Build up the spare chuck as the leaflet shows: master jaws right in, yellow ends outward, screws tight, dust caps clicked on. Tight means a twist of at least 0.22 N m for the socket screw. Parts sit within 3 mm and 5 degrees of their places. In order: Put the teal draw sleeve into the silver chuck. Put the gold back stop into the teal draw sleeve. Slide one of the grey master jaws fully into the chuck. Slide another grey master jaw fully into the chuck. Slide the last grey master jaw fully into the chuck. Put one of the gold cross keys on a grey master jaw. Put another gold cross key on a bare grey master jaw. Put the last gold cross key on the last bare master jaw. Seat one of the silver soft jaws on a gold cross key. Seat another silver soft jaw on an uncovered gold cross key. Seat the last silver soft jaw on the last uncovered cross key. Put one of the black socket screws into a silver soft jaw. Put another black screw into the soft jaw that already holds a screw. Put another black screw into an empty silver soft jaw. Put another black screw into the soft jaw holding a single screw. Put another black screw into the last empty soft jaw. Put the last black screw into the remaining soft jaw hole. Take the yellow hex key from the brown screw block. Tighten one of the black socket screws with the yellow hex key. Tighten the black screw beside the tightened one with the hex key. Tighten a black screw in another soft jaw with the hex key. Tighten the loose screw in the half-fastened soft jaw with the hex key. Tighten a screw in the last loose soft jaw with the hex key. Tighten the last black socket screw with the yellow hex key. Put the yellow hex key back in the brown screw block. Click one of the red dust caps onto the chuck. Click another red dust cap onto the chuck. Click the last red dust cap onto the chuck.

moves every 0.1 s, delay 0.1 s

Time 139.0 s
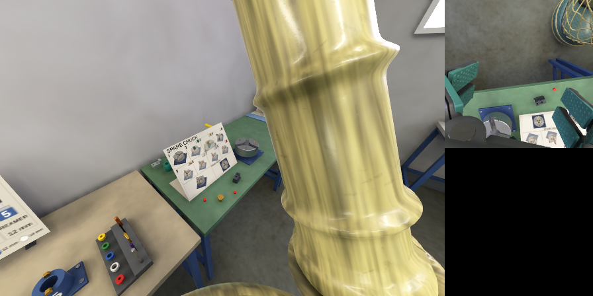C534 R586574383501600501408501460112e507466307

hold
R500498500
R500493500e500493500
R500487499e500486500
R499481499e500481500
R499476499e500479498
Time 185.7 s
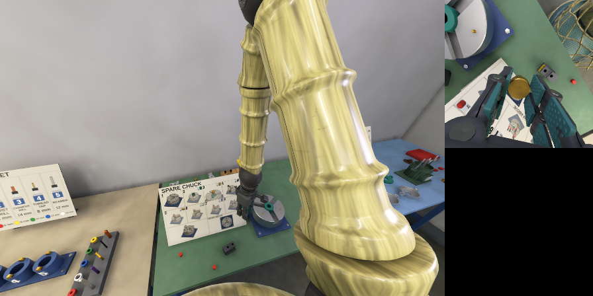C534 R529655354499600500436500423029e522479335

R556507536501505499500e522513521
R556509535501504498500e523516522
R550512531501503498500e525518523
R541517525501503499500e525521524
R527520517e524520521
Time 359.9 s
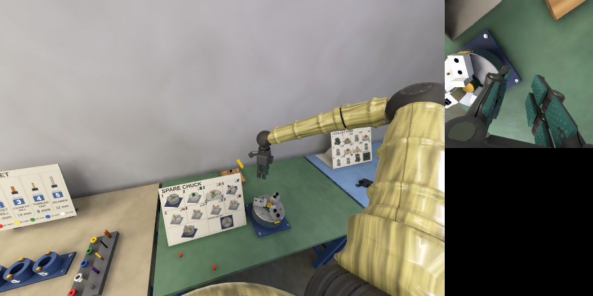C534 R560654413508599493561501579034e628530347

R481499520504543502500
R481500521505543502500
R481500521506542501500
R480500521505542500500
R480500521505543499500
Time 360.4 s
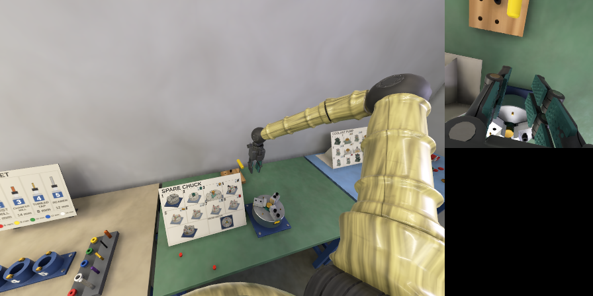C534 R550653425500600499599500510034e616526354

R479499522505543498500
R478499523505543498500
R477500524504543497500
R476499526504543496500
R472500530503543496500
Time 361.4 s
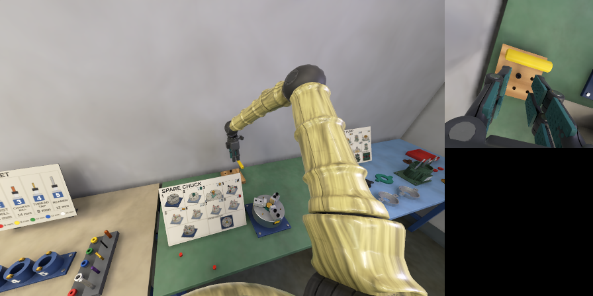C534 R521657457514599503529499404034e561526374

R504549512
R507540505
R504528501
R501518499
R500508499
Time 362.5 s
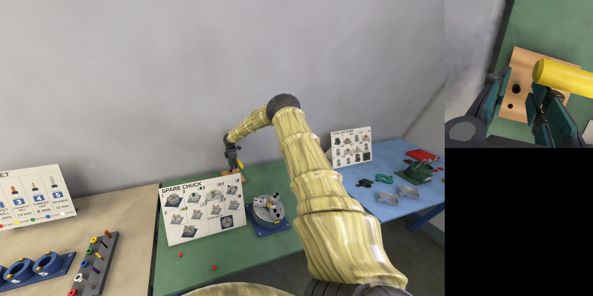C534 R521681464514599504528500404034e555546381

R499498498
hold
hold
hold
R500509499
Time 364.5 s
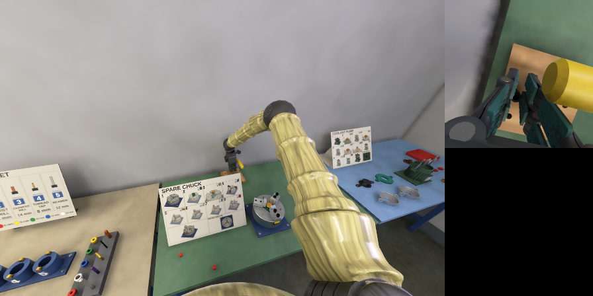C534 R521690464514599504529500404013e554552383

R499477500e502483496
R498461499e504472493
R496448497e507464490
R492438495e507458487
R490435491499499500500e506456484
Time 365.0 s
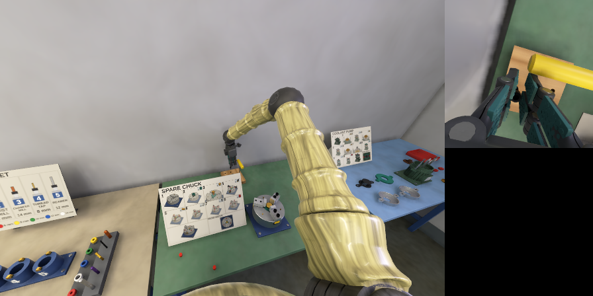C534 R520672463513599505529501404013e556541379

R493439486499496500500
R501448480499490500500
R518467467499477500500
R532487455499465500500
R536497452499458500500
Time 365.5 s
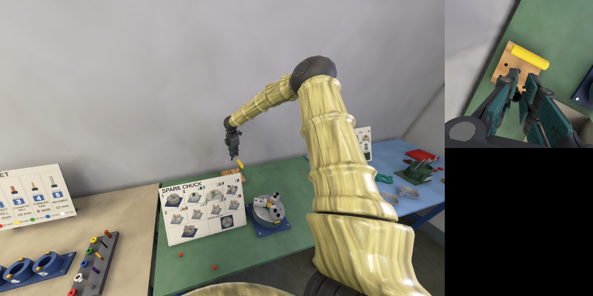C534 R523646451512599507551500414013e567518369

R532499455499456500500
R529500459499456500500e559494476
R527499460499456500500
R524499460500456500500
R522500460500456500500
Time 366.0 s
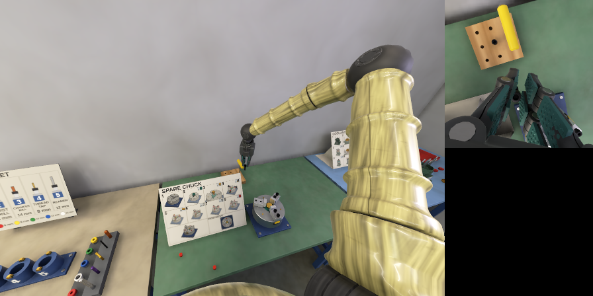C534 R539646428503599514598499479013e599512356

R519499459499456500500
R516499457499456500500
R512499453499456500500
R509500450500456500500e543518471
R507502447500456500500e539518471
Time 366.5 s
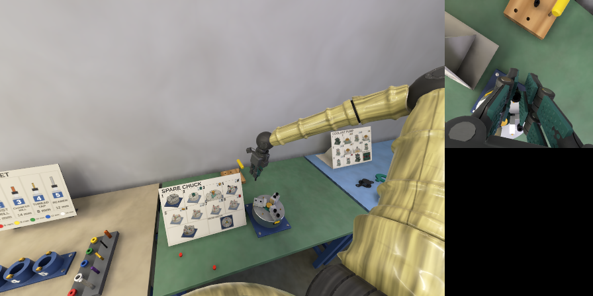C534 R548646404492599512581499558013e629520340

R506506446499458499500e535520474
R504516454499465499500
R503525466499474499500
R502527482499485500500
R500521494499493500500
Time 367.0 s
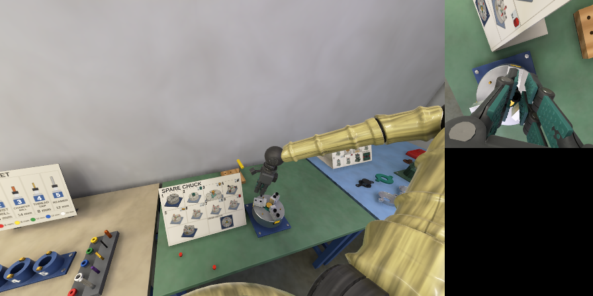C534 R551654381488599505530499595013e645530329

R500511499500498500500
hold
hold
hold
hold
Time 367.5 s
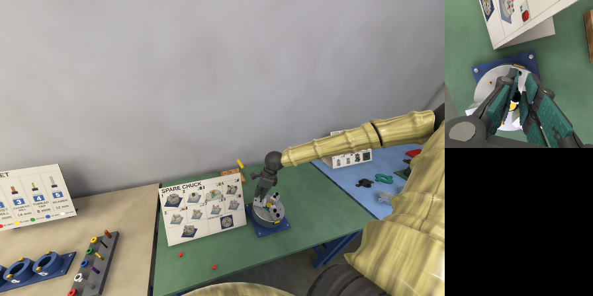C534 R551659381487599505527499596013e645533331

R500502500499500501500
R501504499499500502500
R501505499
R500505499
R499506500
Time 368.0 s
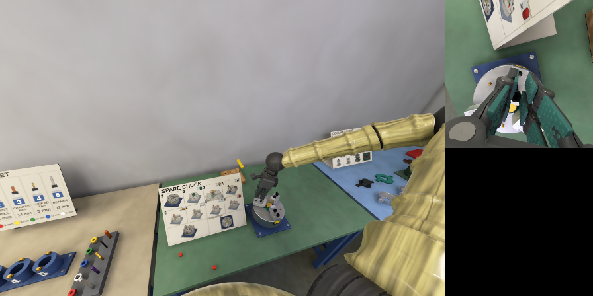C534 R552661380485599504527500596013e646535331

R499506500
R499505499
R499505499
R499505500
R500505500
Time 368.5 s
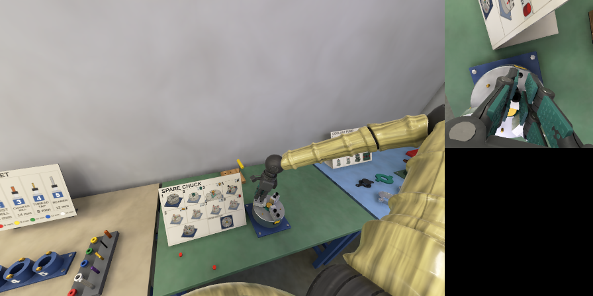C534 R551664381486599504527500596013e645536333

R500505499
R500505499
R499505500
R499505500
R499504500
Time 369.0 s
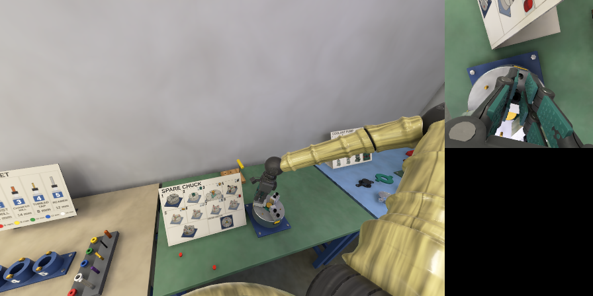C534 R552667381486599504527500596013e645537334

R500502500
hold
hold
R501501500500500500520
hold
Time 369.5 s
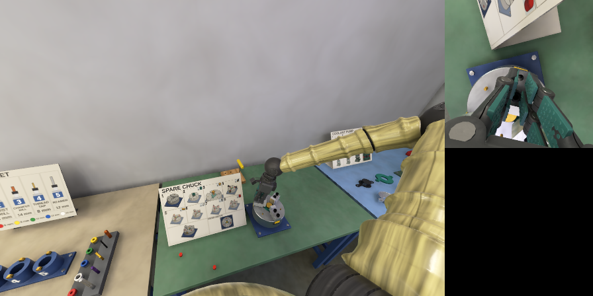C534 R551668380486599504527500596013e644537335

hold
R499500500
R499494500
R499484500500501500500
R498472505500506500500
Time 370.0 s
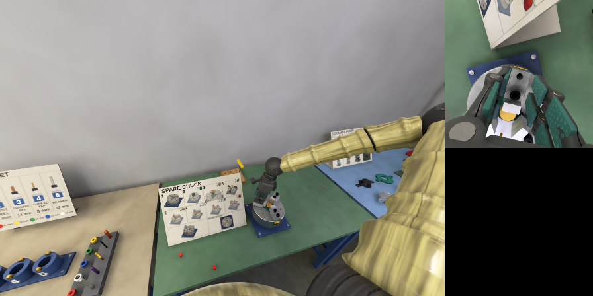C534 R552666380485599504527500596034e645537334

R497462514500513499500
R496462529499521498500
R493473548498529497500
R490486560498535497500
R486496564498538497500
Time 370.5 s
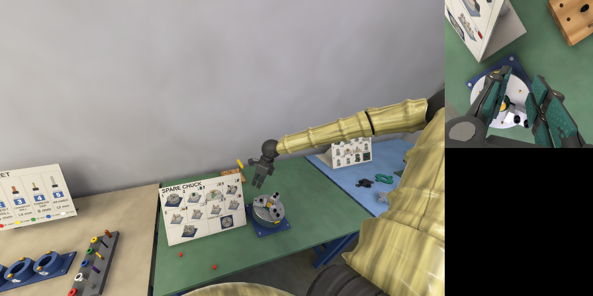C534 R549650397490599507561500579034e640527335

R481499563498541498500
R474500559498543498500
R467500555498543498500
R461501552498543499500
R459506549498543500500
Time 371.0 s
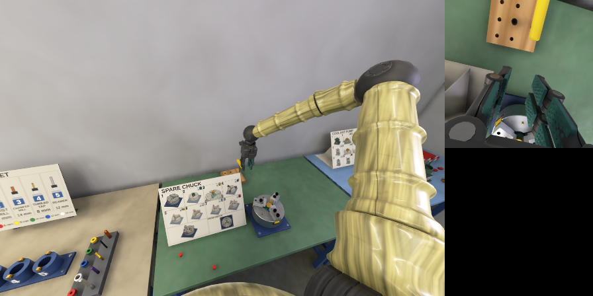C534 R536649429499600505599500514034e608519356

R460517546498541500500
R466532538498539500500
R476548526499535501500
R486554515500529501500
R495551506500522501500e474528516
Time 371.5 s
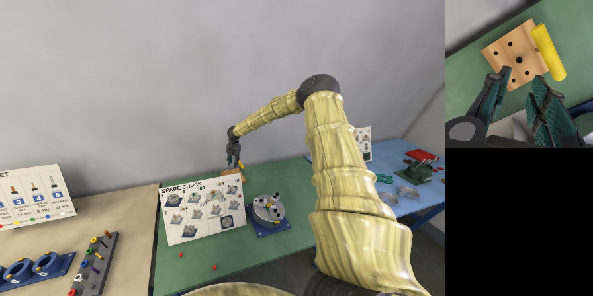C534 R519665448501600500584499445034e577530373

R500541501501514501500
R501529499501507500500
R501518499
hold
R501502499
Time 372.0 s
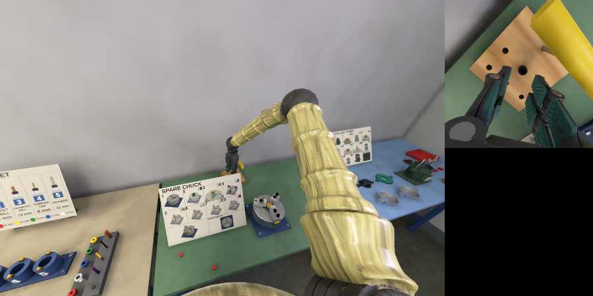C534 R518683449500600500572499431034e568541379

hold
hold
R501509499
R502518499
R501521500
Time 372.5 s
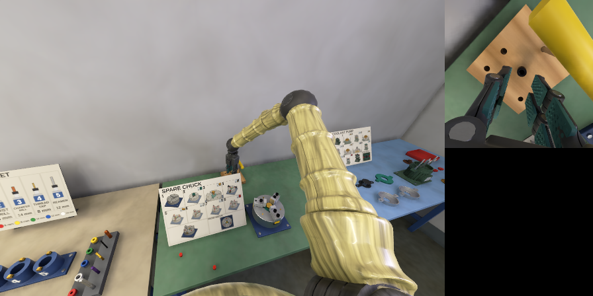C534 R518685449501600500572500431034e568543379

R500518501
R500511499
hold
hold
hold
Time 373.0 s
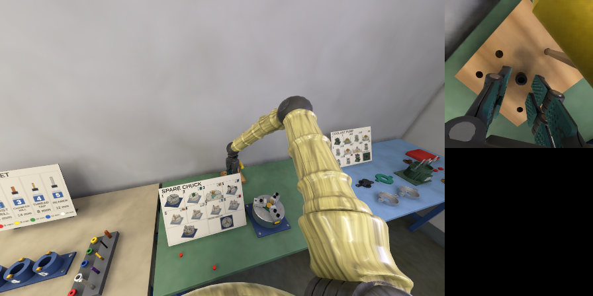C534 R518692449500600500572500431034e566548381

R500500500500500500466
hold
hold
hold
hold
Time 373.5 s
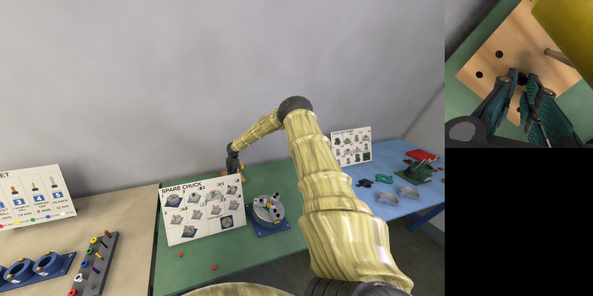C534 R519692449500600500572500431015e566548381

R499498500
R499496500
R499488499
R500478499
R500461499500501500500
R501447498500503500500
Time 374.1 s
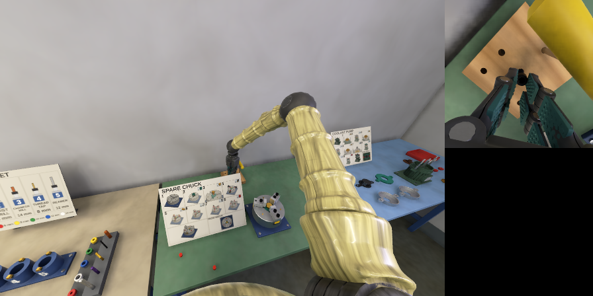C534 R519685449500600500572500431015e568544379

R504438494500506500500e513456482
R509436489499508500500e515453478
R517440480499510500500
R526449470499511499500
R536467459499512499500
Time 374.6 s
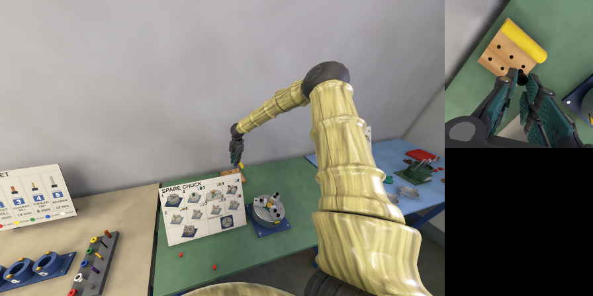C534 R525653443500600501562501422015e577521369

R540484451499512499500
R538495445499513500500
R532498442499513499500e516468470
R522499437499512499500e504466472
R513499433499512499500
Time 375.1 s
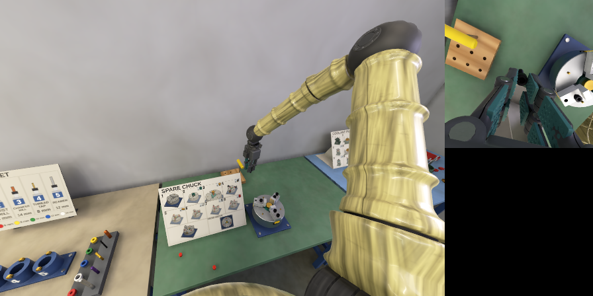C534 R543647415500600501543501410015e591501352

R504502432499511499500
R498507435499510499500
R497517448499508499500
R497525464499505500500
R498526481499503500500
